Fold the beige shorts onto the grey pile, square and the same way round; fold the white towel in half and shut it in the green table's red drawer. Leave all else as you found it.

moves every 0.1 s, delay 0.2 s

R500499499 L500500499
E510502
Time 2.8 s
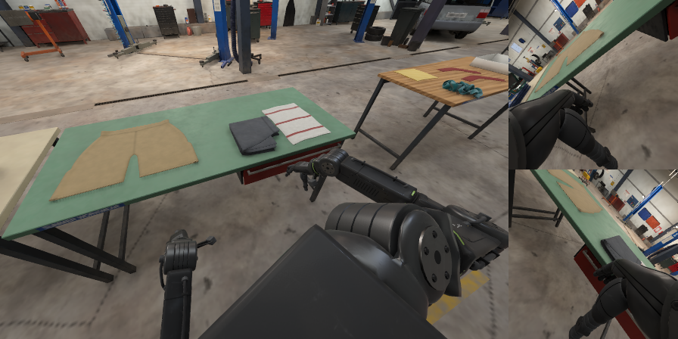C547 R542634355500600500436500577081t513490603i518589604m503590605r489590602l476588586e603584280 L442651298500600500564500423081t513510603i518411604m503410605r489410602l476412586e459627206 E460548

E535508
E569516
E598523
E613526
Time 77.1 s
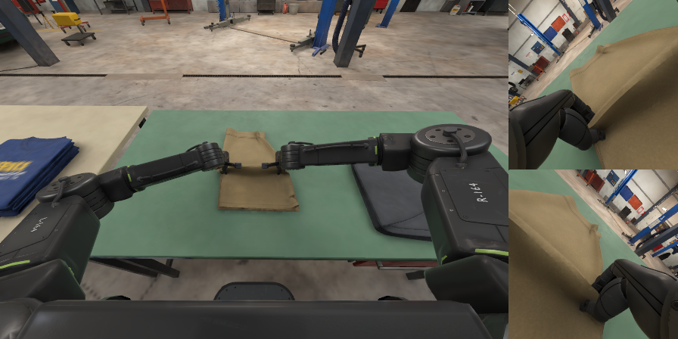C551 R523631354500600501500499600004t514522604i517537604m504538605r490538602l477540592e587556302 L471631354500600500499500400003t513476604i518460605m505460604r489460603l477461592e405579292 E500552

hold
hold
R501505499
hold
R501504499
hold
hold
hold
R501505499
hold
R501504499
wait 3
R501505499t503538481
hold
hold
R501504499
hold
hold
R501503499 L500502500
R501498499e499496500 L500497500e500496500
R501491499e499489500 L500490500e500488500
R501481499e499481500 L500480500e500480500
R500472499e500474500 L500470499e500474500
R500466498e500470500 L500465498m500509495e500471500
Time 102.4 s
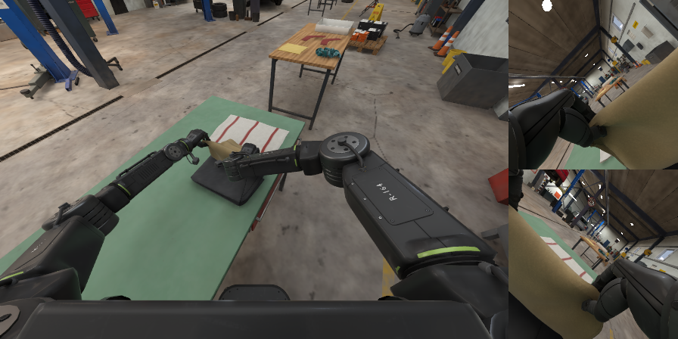C552 R493629368511591539527460587003t512524603i518539604m504539606r489538602l477540592e548566307 L447629392526580554466560428002t518473604i519458606m505459605r489461602l477461592e404590282 E500552

hold
hold
R500501497 L501500497
R499502495500500501500e497497500 L499501494
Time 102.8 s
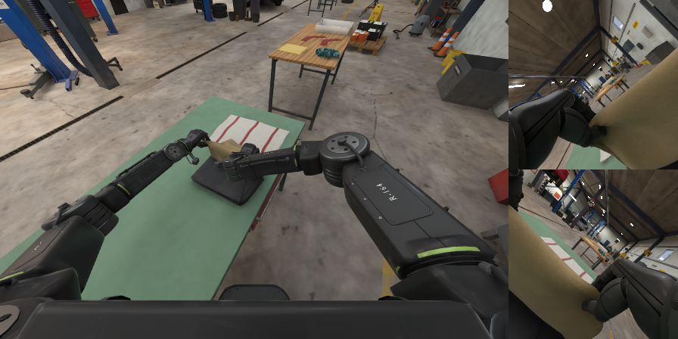C551 R493629368511591539527459587003t512524603i518539604m504539606r489538602l477540592e548566307 L447629392526580554466560428001t518473604i519458606m505459605r489461602l477461592e404590283 E500552

R497505491501499501500e495496500 L497504490
R496507488501499502500e495495500 L495506488501500500500
R495510485501499502500e492497500 L494509485
R494512484500499503500e491499500 L494511484
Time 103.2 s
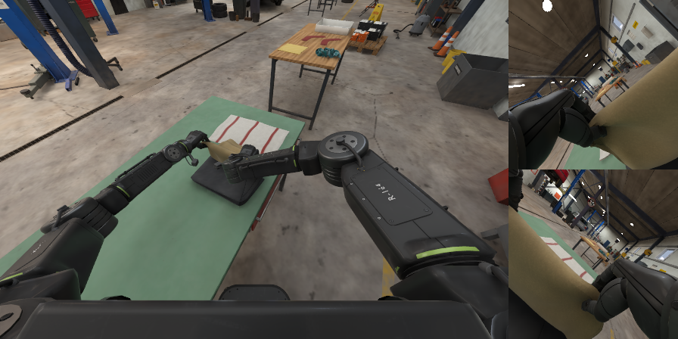C551 R492631367510591540527459587003t512524603i518539604m504539606r489538602l477540592e547566307 L445630390526580555466560428001t518473604i519458606m505459605r489461602l477461592e404592281 E500552

R494513483500498503500e491500500 L493513483501499500500
R493513482e491502499 L492514483
R493514482501498503500e492504498 L492514482
R494515482501498503500e492505498 L493514482501500499500
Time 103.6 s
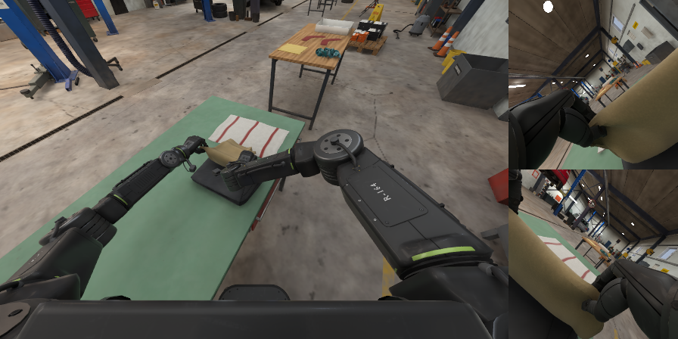C551 R490634362506591540527460587003t512524603i518539604m504539606r489538602l477540592e544565308 L443634386526579555466561428001t518473604i519458606m505459605r489461602l477461592e403596276 E500552

R494515483501498504500e492507498 L493515482502500499500
R494515483501498504500e494508497 L494516483
R494516483502498504500e493508497 L493516483
R494516483502497504500 L493516483502500499500
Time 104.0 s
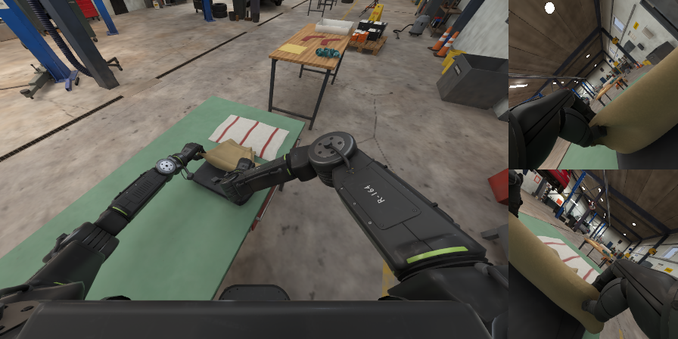C551 R487639357502591541526459588003t512524603i518539604m504539606r489538602l477540592e542567307 L440639381526578556467562429001t518473604i519458606m505459605r489461602l477461592e405602269 E500552

R494517483502497504500 L493516483
R494516483502497504500 L494516484
R494516483502498504500e493511495 L494516484502499500500
R494517483502498505500e491510495 L494517484
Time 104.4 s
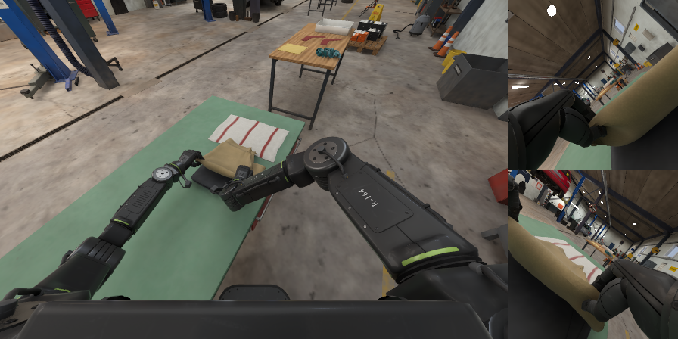C551 R485644353498590543526459587003t512524603i518539604m504539606r489538602l477540592e541569306 L438644376527577557467563430001t518473604i519458606m505459605r489461602l477461592e407607265 E500552

R494516484502498505500e490509495 L493517483
R494516484502498505500e490509495 L493516484
R494515485502498504500e491509495 L493515485500500500500
R495513486502498504500e491507496 L495513486
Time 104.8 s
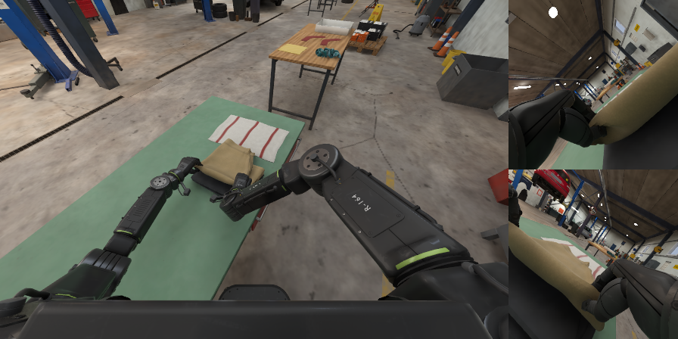C551 R483650348492589545526458587003t512524603i518539604m504539606r489538602l477540592e538573304 L436650371527576559468564431002t518473604i519458606m505459605r489461602l477461592e411612259 E500552

R496511488501498503500 L496510489
R498508490 L497508491
R499505494
hold
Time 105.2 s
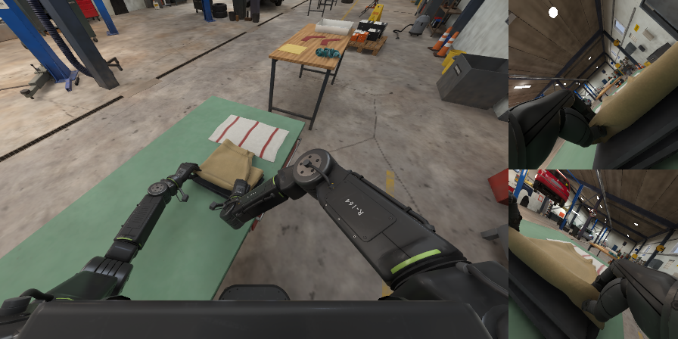C551 R481654344489588546525457587003t512524603i518539604m504539606r490538602l477540592e536575303 L434654368527577558468564431002t518473604i519458606m505459605r489461602l477461592e412614256 E500552

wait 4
L500500499
hold
hold
L500500499
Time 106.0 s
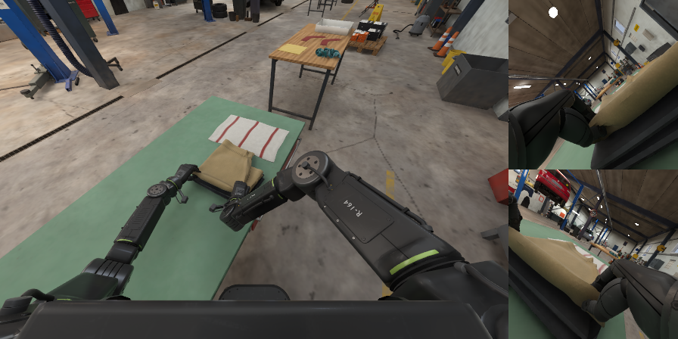C551 R481655344488588546525457587003t512524603i518539604m504539606r490538602l477540592e535576303 L434655368527577558468564431002t518472604i519458606m505459605r489461602l477461592e413614256 E500552

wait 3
R500500498500500501500
L500500499
R499501497 L499501498
R498502496e495500498 L498502497
R497503495e494501498 L498502497
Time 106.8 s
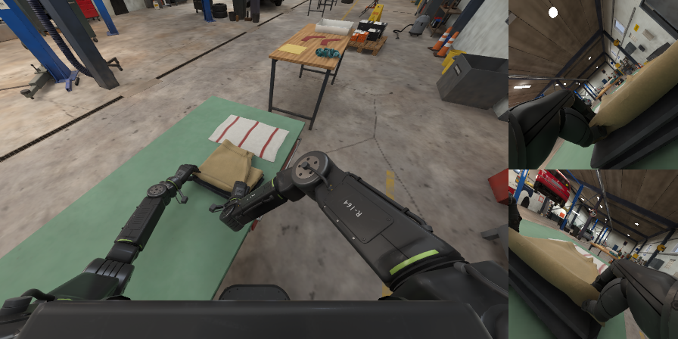C551 R480655344488588546526458587003t512524603i518539604m504539606r490538602l477540592e535576303 L433655368527577558468564431002t518472604i519458606m505459605r489461602l477461592e413614256 E500552

R497503495501499501500e493501498 L498503496
R498503496 L498503497
R498502497 L498502497
hold
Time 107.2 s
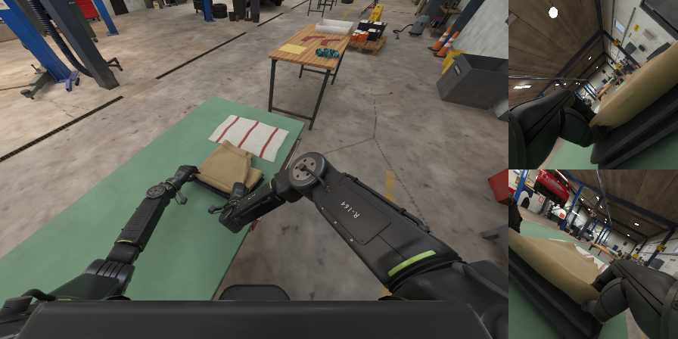C551 R479656343487587547525457587003t512524603i518539604m504539606r490538602l477540592e533576303 L432656367527577558468564431002t518473604i519457606m505459605r489460602l477461592e413615256 E500552

hold
hold
R500499499500500500500
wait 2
R501500499
Rt505536483 Lt501462479
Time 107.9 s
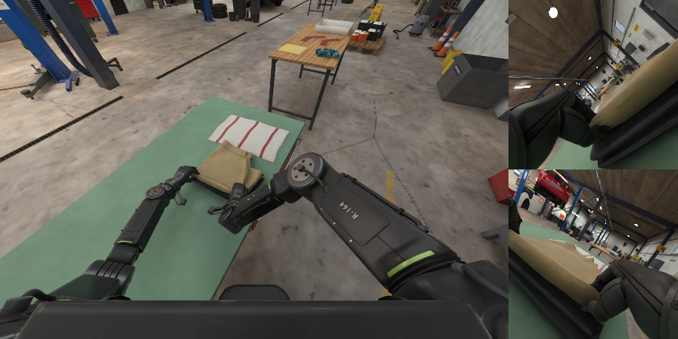C551 R479656343488587548525456586003t512524603i518539604m504539606r490538602l477540592e533576302 L432656367527577558468564431002t518473604i519458606m505459605r489460602l477461592e413615256 E500552

Rt504530487i498486492m500493495r499504501l499504501 Lt500468484i497518490m499506495r500498500l499496500
Rt502514497i500505501m499508500r499512501l498513501 Lt497487495i499499499m499493499r500490501l497486501
Rt500497501i500516501m500517500r498522502l498519501 Lt495506500i499486500m499485500r500485500l499479501
Rt500493501i500519500m501517500r500515500l500516500 Lt495510500i499484500m501487500r500485500l500484500
Rt500490501i499517499m502515499r501507499l501509499 Lt495513501i499485499m500485500r501490499
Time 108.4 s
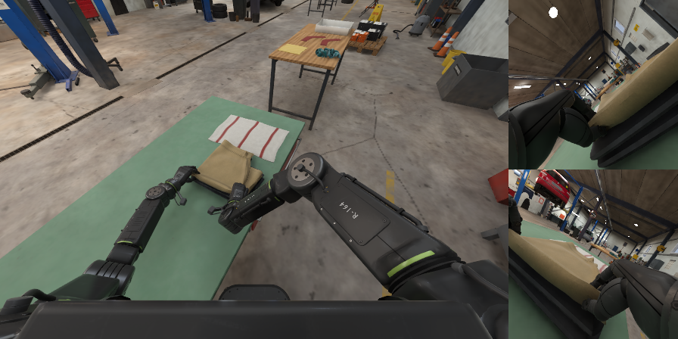C551 R479656343488587547525457587008t513527604i518547606m502548606r488549603l475551593e533576303 L432657366527577558468564431007t516471604i518452606m503452605r489452603l475449593e414615256 E500552

Ri500509499m501507499r502504498l501506499 Lt497509500i500492499m500492500r501492499l502495499
Rt500498500i500502500m501502500r501504499l501503499 Lt499505500i500498499m500496500l501497499
Li500501500r500498500
Rt500501500l501501500 Lm500501500
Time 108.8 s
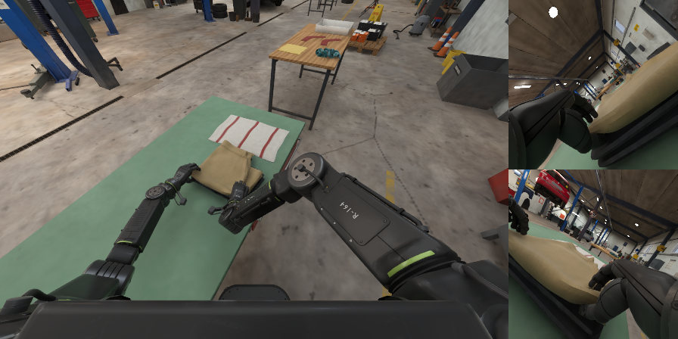C551 R479656343487587547525457587032t513517605i518562605m503561605r490559602l476561592e533576302 L432656367527577558468564431030t512481604i517438605m503439605r490440602l477438592e413615255 E500552

Ri500499500
Lt500504501
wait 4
R500500500
hold
Lt501504501
hold
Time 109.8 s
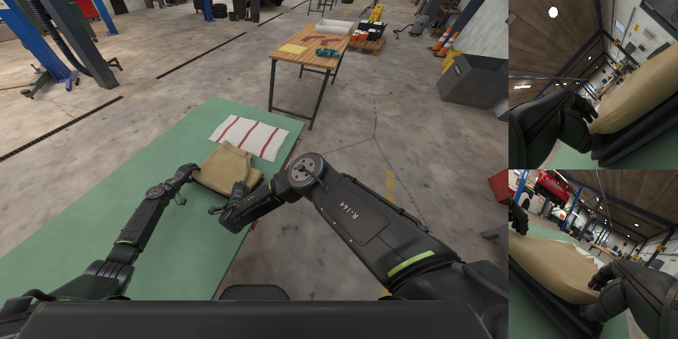C551 R479656343487587547525457586030t513518605i518560605m504560605r490561602l477563592e533576302 L432656367527577558468564431029t512481604i517440605m503440605r490440602l477438592e413615255 E500552

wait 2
R500500497499499501500 L500500497
R499500494499498500500 L499499495
R498500490498496500500 L498498491
R497498487498494500500e506500502 L496497488
R496496484497492500500e512500503 L495495485499499500500t500504500
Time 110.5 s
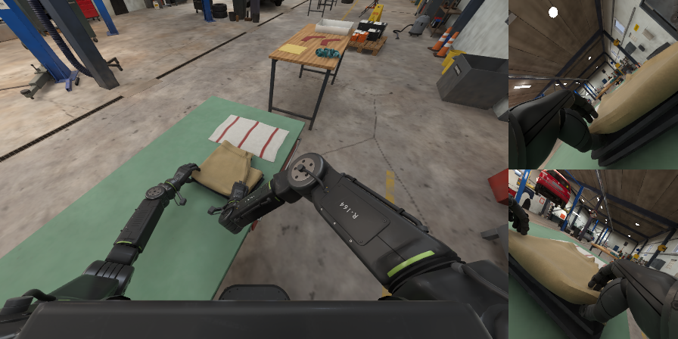C551 R479656342487588546524458587030t513518605i518560605m504560605r490561602l477563592e533576302 L432656366527577558468564430029t513481605i517440605m503440605r490440602l477438592e413615254 E500552

R496493482496490500500e518500504 L494492483498497501500t500499499
R496490482495487499500e523498505 L493489482497495501500t500497499
R497487482494486499500e526497506 L494487482496494502500
R498485484494485499500e528495506 L496484484496494502500
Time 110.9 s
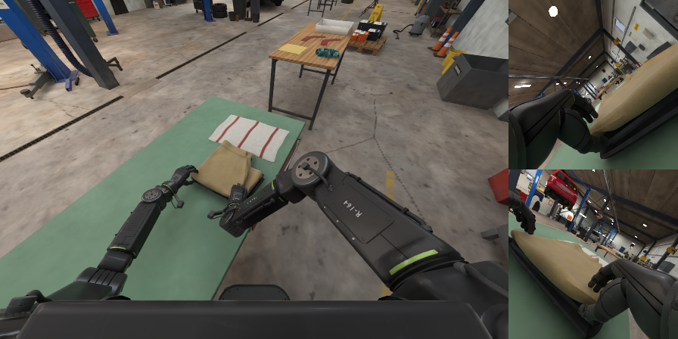C551 R477655337483589542517461590030t513518605i518560605m504560605r490561602l477562592e538576304 L430655361526578558469563429032t513484605i517440605m503440605r490440602l477438592e408614249 E500552

R498483486494485499500e530493506 L499481486496494501500
R499483487494484499500e530493505 L500480486495493501500
R499482488493484498500e529494504 L498481485494492501500
R499482489493484498500e529494503 L494483483492490502500
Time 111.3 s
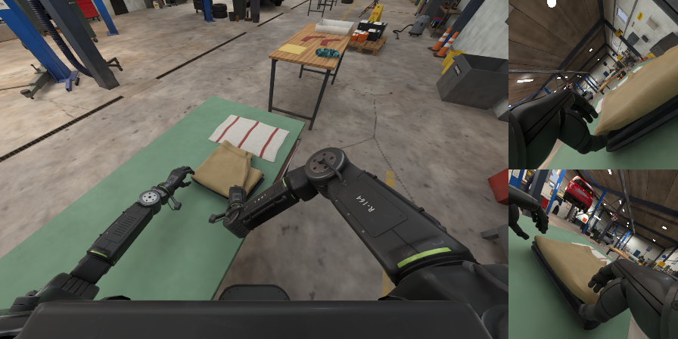C551 R476651332479592533501466594030t513518605i518560605m504560605r490561602l477562592e546574306 L428650357520580556472559424030t513482604i517440605m503440605r490440602l477438592e393602249 E500552

R500481490493485498500e528494502 L493485482490490502500
R500480490493485498500e527493501 L495484483490490502500
R501480491493485497500e525494500 L497483485490491502500
R501481493494486497500e522490501 L499482487491492502500
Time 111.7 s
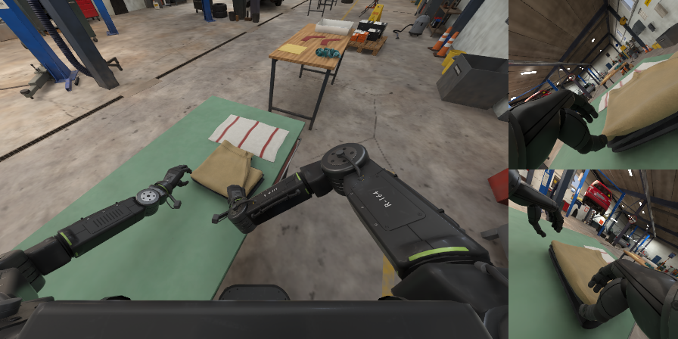C551 R475646329477594524487473595030t513518605i518560605m504560605r490561602l477562592e553572306 L428645354515584553479555419030t513482604i517440605m503440605r490440602l477438592e383587254 E500552

R501482494495487497500e518490501 L500483489492493502500
R501485496496489498500e515492501 L502486491494494502500e494478509
R501488497496492499500e512495500 L502489493495496501500e496479511
R502492498 L501492496497497501500e498485510
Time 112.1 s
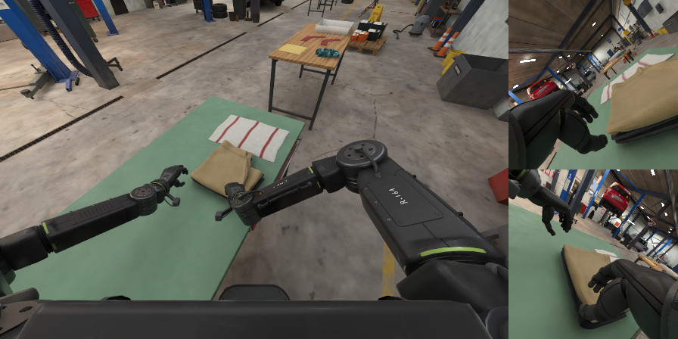C551 R475640326477597513470481593030t513518605i518560605m504560605r490561602l477562592e561569307 L426640349508589545486545412030t513482604i517440605m503440605r490440602l477438592e378576256 E500552

Le499491506
R501498499500499500500
hold
hold
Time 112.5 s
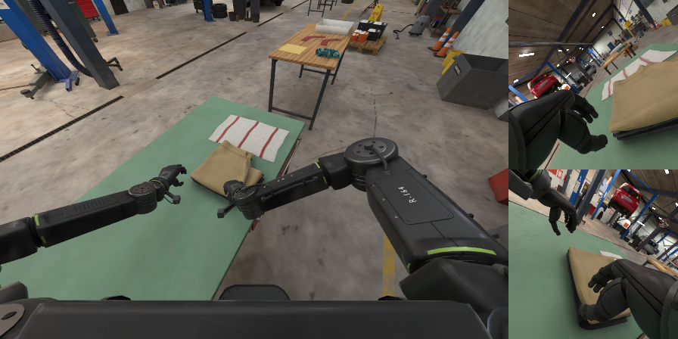C551 R475638326478597509465484592030t513518605i518560605m504560605r490561602l477562592e563569306 L426638348506591542489542410030t513482604i517440605m503440605r490440602l477438592e377572258 E500552

hold
hold
B500497502
B500492506
B500486511
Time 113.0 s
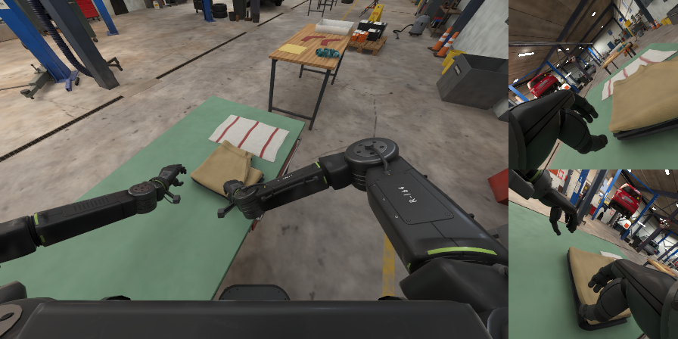C551 R475638326478597509464483592030t513518605i518560605m504560605r490561602l477562592e563569306 L426637348506591542489542410030t513482604i517440605m503440605r490440602l477438592e378572258 E500552

B501480516
B501474521
R502499499 B501468525
B502463529
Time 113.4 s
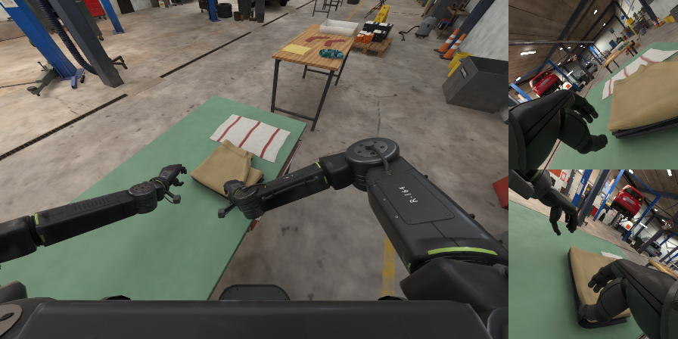C551 R476638326478597509465483592030t513518605i518560605m504560605r490561602l477562592e565569307 L427637348506591542489542410030t513482604i517440605m503440605r490440602l477438592e379572258 E500552

B502458533
B502453537
B503448540
B504444544
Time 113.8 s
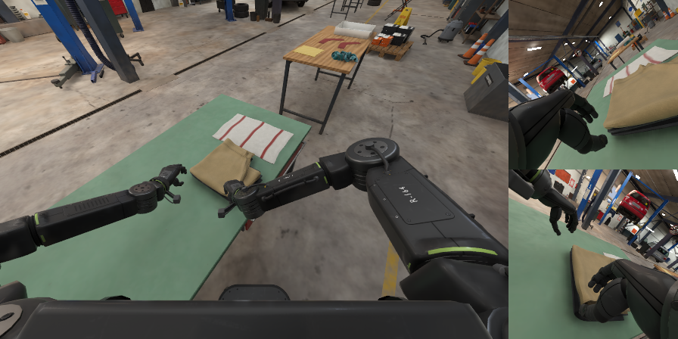C551 R476638326478597509465483592030t513518605i518560605m504560605r490561602l477562592e565569307 L427638348506591542489542410030t513482604i517440605m503440605r490440602l477438592e380572257 E500552

B504440547
B504437550
B504434552
B505431555
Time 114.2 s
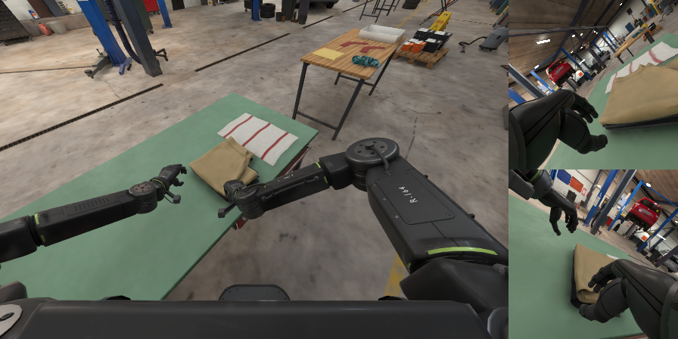C551 R476638326478597509465483592030t513518605i518560605m504560605r490561602l477562592e565569308 L427637348506591542489542410030t513482604i517440605m503440605r490440602l477438592e381572256 E500552

B505428557
B505427558
B505426558
B506424559
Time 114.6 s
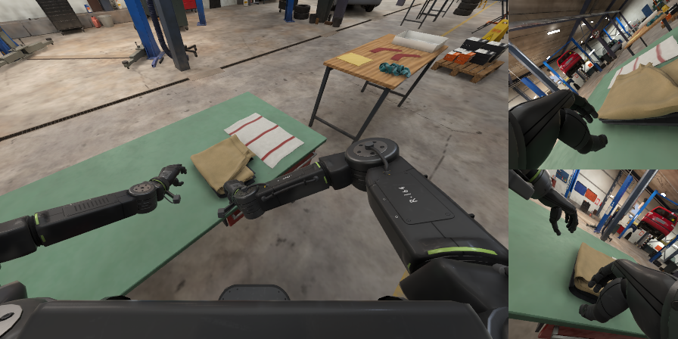C551 R476638326478597509464483592030t513518605i518560605m504560605r490561602l477562592e564569307 L427637348506591542489542410030t513482604i517440605m503440605r490440602l477438592e378572259 E500552

B506424560
B505424560
B505425559
B505426559
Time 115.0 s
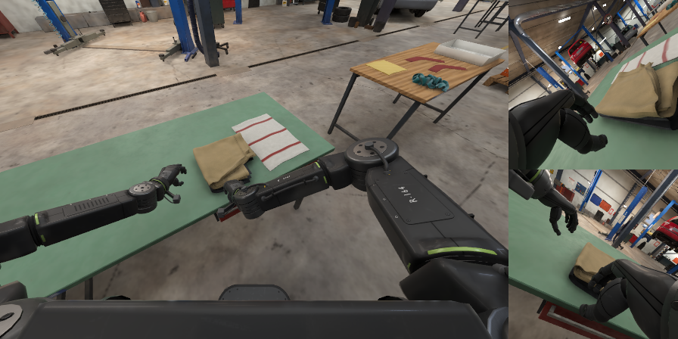C551 R475638326478597509465483592030t513518605i518560605m504560605r490561602l477562592e565569308 L426637348506591542489542410030t513482604i517440605m503440605r490440602l477438592e381572256 E500552

B506428558
B505429556
B505431553
B504434551
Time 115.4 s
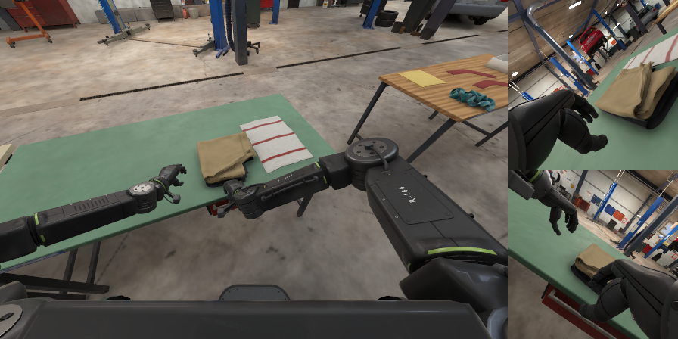C551 R475638326478597509465483592030t513518605i518560605m504560605r490561602l477562592e565569308 L426637348506591542489542410030t513482604i517440605m503440605r490440602l477438592e380572257 E500552

B504438549
B503442547
B503446543
B503450539
